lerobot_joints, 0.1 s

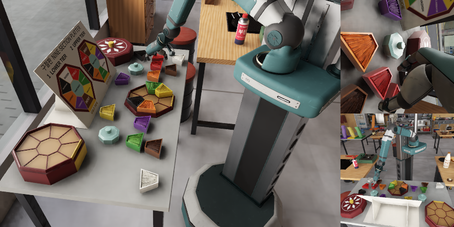R joints 89 58 97 -14 -53, 51 -609 74, -48 -22 -85, 65 -74 -18, 52, tips 15 1 124, 15 93 125, 6 44 74. Torso joints 737. Base. Camera 851 331 793, -52 -54 -67, -74 67 3
{"j1.pos": 89.2, "j2.pos": 58.4, "j3.pos": 97.1, "j4.pos": -13.6, "j5.pos": -53.1, "grip.pos": 54, "thumb_x.pos": 15.2, "thumb_y.pos": 1.4, "thumb_z.pos": 124.3, "index_x.pos": 14.7, "index_y.pos": 92.9, "index_z.pos": 125.0, "middle_x.pos": 6.4, "middle_y.pos": 43.5, "middle_z.pos": 74.4, "t1.pos": 737.2, "forward.pos": 0.0, "left.pos": 0.0, "turn_left.pos": 0.0}

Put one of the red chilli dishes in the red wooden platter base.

{"j1.pos": 89.2, "j2.pos": 59.9, "j3.pos": 94.5, "j4.pos": -13.0, "j5.pos": -53.2, "grip.pos": 54, "thumb_x.pos": 15.2, "thumb_y.pos": 1.1, "thumb_z.pos": 124.3, "index_x.pos": 14.7, "index_y.pos": 93.0, "index_z.pos": 125.0, "middle_x.pos": 6.4, "middle_y.pos": 43.5, "middle_z.pos": 74.5, "t1.pos": 737.2, "forward.pos": 0.2, "left.pos": 0.0, "turn_left.pos": 0.0}
